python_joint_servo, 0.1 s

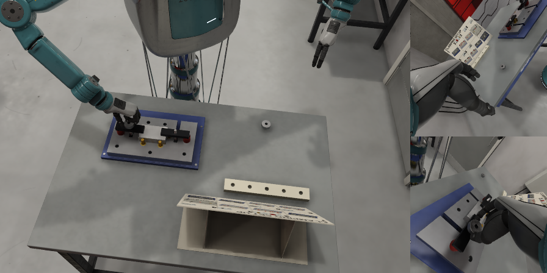R joints -7 81 -39 111 100 -24 -61, 262 -334 112, 0 0 -100, 47 88 0, 17, tips 8 24 124, 21 67 126, 6 45 69. L joints 19 86 -35 111 102 -43 -39, 374 369 259, 1 1 -100, -63 77 0, 83, tips 15 2 125, 21 -95 126, 4 -96 125. Torso joints 518. Base. Camera 1033 -456 1180, -47 27 -84, 44 90 4
right.servo_j([-0.118, 1.407, -0.681, 1.944, 1.751, -0.416, -1.064])
right.gripper.move(0.017)
right.move_thumb(0.008, 0.024, 0.124)
right.move_index(0.021, 0.067, 0.126)
right.move_middle(0.006, 0.045, 0.069)
left.servo_j([0.330, 1.499, -0.613, 1.931, 1.788, -0.758, -0.683])
left.gripper.move(0.083)
left.move_thumb(0.015, 0.002, 0.125)
left.move_index(0.021, -0.095, 0.126)
left.move_middle(0.004, -0.096, 0.125)
torso.move(0.518)
base.move(0.000, 0.000, 0.000)

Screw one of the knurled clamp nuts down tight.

right.servo_j([-0.118, 1.408, -0.681, 1.945, 1.750, -0.414, -1.062])
right.gripper.move(0.003)
right.move_thumb(0.018, 0.033, 0.122)
right.move_index(0.016, 0.058, 0.123)
left.gripper.move(0.082)
left.move_index(0.021, -0.096, 0.126)
